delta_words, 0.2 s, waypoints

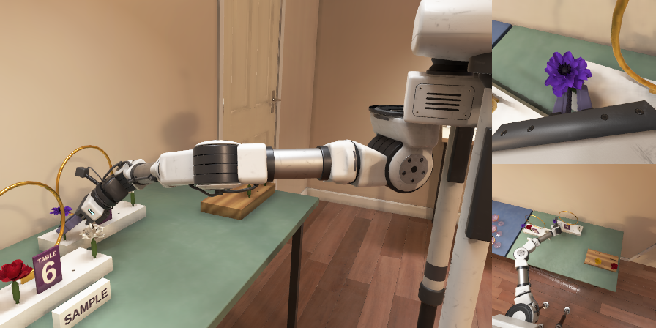R -457 455 959, -77 62 -12, -16 -1 99, 10. Base. Camera 1342, 1 27 96, 100 -2 0

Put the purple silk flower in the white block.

R down 6 tipaway 0 close 10 B500500500
